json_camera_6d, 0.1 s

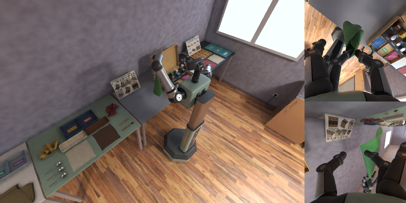R 246 -207 2001, -98 15 11, 5 76 -65, 45, tips 0 -32 145, 23 103 129, 0 31 147, -23 102 129. L 61 -325 1732, 11 65 75, 21 -75 62, 0, tips 0 7 144, 23 -77 145, 0 -6 148, -23 -78 145. Base. Camera 1618, -1 -65 -76
{"right": {"position": [0.246, -0.207, 2.001], "rotation": [0.179, 0.633, 0.753, 0.048, 0.759, -0.649], "gripper": 0.045, "thumb": [0.000, -0.032, 0.145], "index": [0.023, 0.103, 0.129], "middle": [0.000, 0.031, 0.147], "ring": [-0.023, 0.102, 0.129]}, "left": {"position": [0.061, -0.325, 1.732], "rotation": [-0.971, -0.096, 0.219, 0.215, -0.753, 0.622], "gripper": 0.000, "thumb": [0.000, 0.007, 0.144], "index": [0.023, -0.077, 0.145], "middle": [0.000, -0.006, 0.148], "ring": [-0.023, -0.078, 0.145]}, "base": [0.000, 0.000, 0.000]}

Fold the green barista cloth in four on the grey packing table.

{"right": {"position": [0.246, -0.207, 2.001], "rotation": [0.179, 0.633, 0.753, 0.048, 0.759, -0.650], "gripper": 0.045, "thumb": [0.000, -0.031, 0.145], "index": [0.023, 0.102, 0.129], "middle": [0.000, 0.031, 0.147], "ring": [-0.023, 0.102, 0.129]}, "left": {"position": [0.062, -0.324, 1.731], "rotation": [-0.936, -0.208, 0.283, 0.342, -0.726, 0.596], "gripper": 0.000, "thumb": [0.000, -0.014, 0.133], "index": [0.023, -0.078, 0.145], "middle": [0.000, 0.030, 0.125], "ring": [-0.023, -0.078, 0.145]}, "base": [0.000, 0.000, 0.000]}
